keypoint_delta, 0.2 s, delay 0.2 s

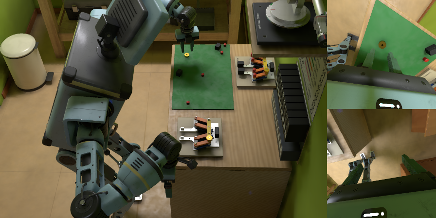R -46 1341 803, 0 100 0, -5 0 -100, 110. L 45 1494 1653, 0 100 -1, 98 0 19, 36. Base. Camera 1563, -4 76 64, 100 5 0

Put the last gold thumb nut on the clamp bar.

R500500500 L499522509499500503500500501 B500500500
